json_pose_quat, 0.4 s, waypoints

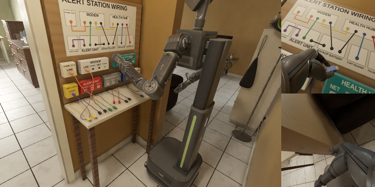R 208 -223 819, -3 94 -33, 70 -21 -68, 81, tips 13 -10 103, 18 89 104, 3 89 105, -11 90 102, -24 88 86. L 517 277 1136, 69 -71 -13, -66 -55 -51, 3, tips 13 -29 104, 13 -52 105, 6 -38 53, -8 -36 47, -19 -35 43. Base. Camera -367 1015 1386, 58 -68 -44, -74 -67 7
{"right": {"position": [0.208, -0.223, 0.819], "rotation": [0.541, -0.750, -0.318, -0.209], "gripper": 0.081, "thumb": [0.013, -0.010, 0.103], "index": [0.018, 0.089, 0.104], "middle": [0.003, 0.089, 0.105], "ring": [-0.011, 0.090, 0.102], "little": [-0.024, 0.088, 0.086]}, "left": {"position": [0.517, 0.277, 1.136], "rotation": [0.082, 0.589, -0.467, 0.654], "gripper": 0.003, "thumb": [0.013, -0.029, 0.104], "index": [0.013, -0.052, 0.105], "middle": [0.006, -0.038, 0.053], "ring": [-0.008, -0.036, 0.047], "little": [-0.019, -0.035, 0.043]}, "base": [0.000, 0.000, 0.000]}

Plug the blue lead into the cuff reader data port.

{"right": {"position": [0.209, -0.222, 0.819], "rotation": [0.540, -0.751, -0.320, -0.205]}, "left": {"position": [0.518, 0.282, 1.136], "rotation": [0.074, 0.593, -0.456, 0.659], "gripper": 0.000, "thumb": [0.014, -0.047, 0.097], "index": [0.016, -0.034, 0.097], "middle": [0.006, -0.037, 0.054], "ring": [-0.008, -0.035, 0.047], "little": [-0.018, -0.035, 0.043]}}
